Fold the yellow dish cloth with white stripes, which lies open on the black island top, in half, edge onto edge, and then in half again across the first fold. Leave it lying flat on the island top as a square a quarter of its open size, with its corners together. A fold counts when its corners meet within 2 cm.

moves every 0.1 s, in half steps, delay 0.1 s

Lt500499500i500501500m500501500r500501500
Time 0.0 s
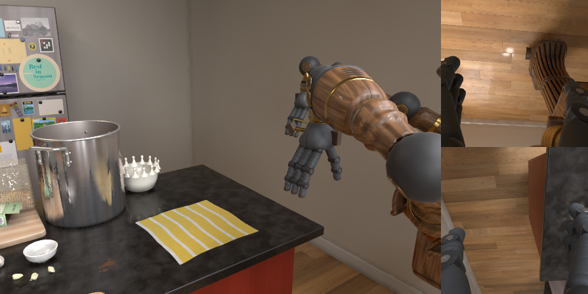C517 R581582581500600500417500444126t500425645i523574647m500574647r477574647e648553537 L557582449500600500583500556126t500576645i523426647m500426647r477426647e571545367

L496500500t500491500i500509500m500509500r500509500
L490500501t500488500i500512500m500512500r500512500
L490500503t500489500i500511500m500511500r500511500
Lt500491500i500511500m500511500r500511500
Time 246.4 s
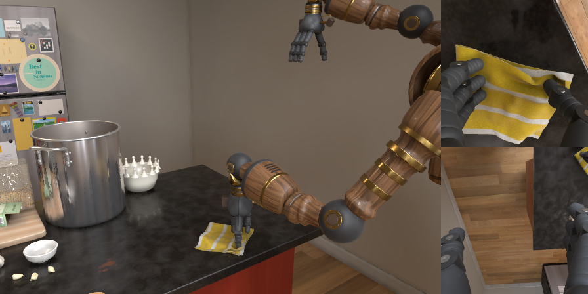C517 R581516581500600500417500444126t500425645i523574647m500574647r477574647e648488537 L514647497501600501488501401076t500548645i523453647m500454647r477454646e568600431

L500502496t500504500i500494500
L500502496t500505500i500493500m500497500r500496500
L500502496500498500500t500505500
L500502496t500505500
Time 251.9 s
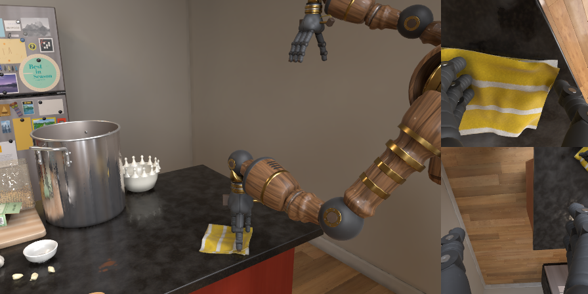C517 R581516581500600500417500444126t500425645i523574647m500574647r477574647e648488537 L514646494500600493491493401108t500563645i523433646m500437647r477437647e568600431

L500508496508498499500t500501500i500501500
L500508498506498499500t500501500i500502500
L500506498506500499500i500503501m500501500
Li500503501
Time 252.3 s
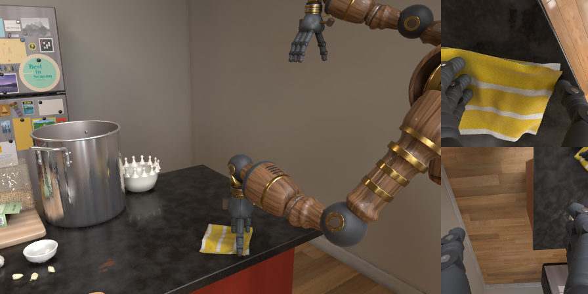C517 R581516581500600500417500444126t500425645i523574647m500574647r477574647e648488537 L514647493500600500492501400110t500564645i523433646m500436647r477437646e567600426

Li500504501m500501500
Lt500498500r500502500
Lt500495501i500505501m500503501r500504501
Lt500493501i500506501m500504501r500505501
hold
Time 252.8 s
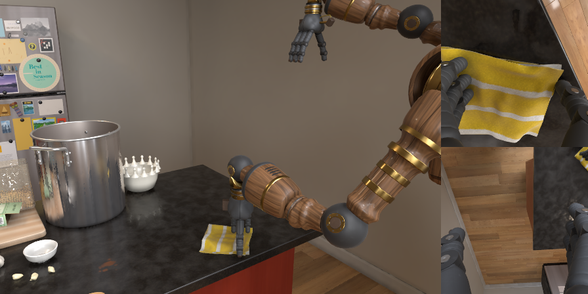C517 R581516581500600500417500444126t500425645i523574647m500574647r477574647e648488537 L514647493501600502492502400107t500562645i523436646m500437647r477438647e567599426

Lt500497500i500504501m500502500
Lt500500501i500502501r500502500
Lt500502500
hold
Li500502500r500501500
Lt500501499
L500498500488500503500t500502499i500501500m500499500r500500501
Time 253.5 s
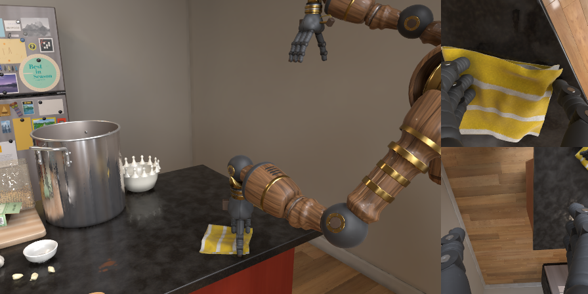C517 R581516581500600500417500444126t500425645i523574647m500574647r477574647e648488537 L514647493501600502492502400103t500560646i523438646m500439647r477440647e567599426

L500492500477500503500t500504499i500500501m500498500r500498500
L500490502474500501500t500505500i500499501m500498500r500497500
L502490504474500501500t500504500m500498500
L501494506482500502500
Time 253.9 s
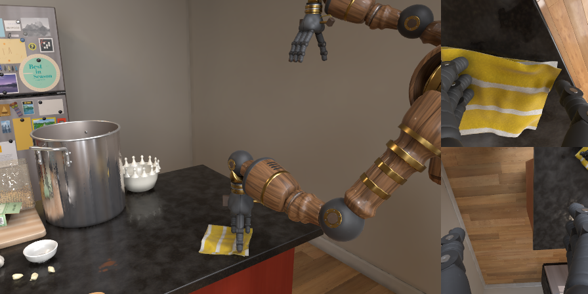C517 R581516581500600500417500444126t500425645i523574647m500574647r477574647e648488537 L514645493499599486492486401110t500565645i523436647m500437647r477437647e568600436

L501500508492502501500i500501500r500499500
L503502512496506502500r500499500
L506504517496508502500
L507504523498508500500i500499500r500499500
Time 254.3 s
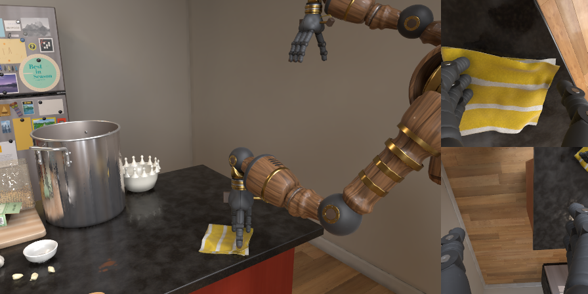C517 R581516580500600500417500444126t500425645i523574647m500574647r477574647e648488537 L514644496498598483489483402111t500566645i523438647m500436647r477436647e570600441

L509504527498510500500i500498500
L507504527498510502500
L507504527498510502500
L505504523498510500500i500498500
